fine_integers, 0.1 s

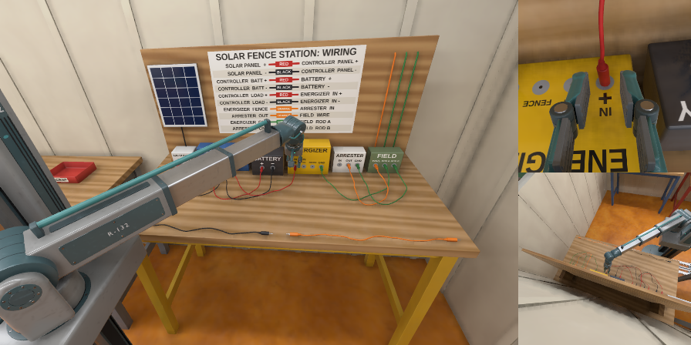R 610 709 85, 4 37 -93, -100 8 -1, 28. Base. Camera 596 -264 673, -13 83 -54, 99 12 -5
61044,70883,8542,-19196,20835,3667,2759,0,0,0

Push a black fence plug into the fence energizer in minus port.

59426,66111,10157,-16756,22592,3245,2759,-3,1,-2
